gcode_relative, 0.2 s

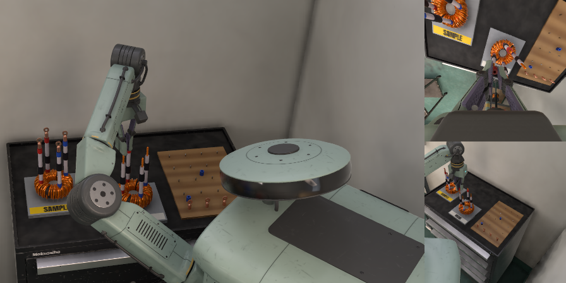R 642 -149 197, 0 0 -100, -36 -93 0, 9. Base. Camera -288 1021 1244, 41 -72 -56, -83 -56 10

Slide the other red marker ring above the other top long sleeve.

G91 G1 X0.0 Y3.2 Z0.0 A0.0 B0.0 C0.0 S0.0
